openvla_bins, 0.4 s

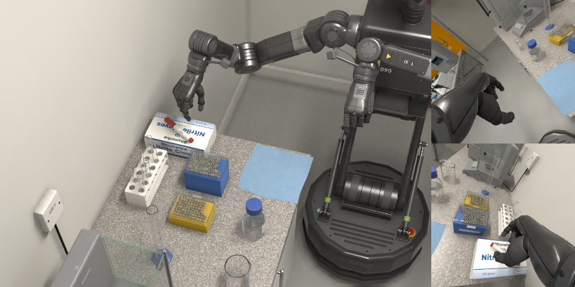R -66 -98 2017, 14 72 68, -65 58 -49, 25, tips 15 19 124, 15 75 125, 6 44 74, -10 40 66, -21 39 60. L 386 -57 1841, 4 65 76, 33 -73 61, 38, tips 15 -10 125, 15 -81 126, 6 -44 74, -10 -40 66, -21 -39 60. Camera 1650, -4 -65 -76

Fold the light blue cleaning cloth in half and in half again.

169 148 124 132 104 115 66 128 128 128 128 128 128 128 128 128 128 128 128 128 128 128 96 167 175 126 129 130 47 129 119 126 129 140 126 128 128 126 128 128 126 128 128 126
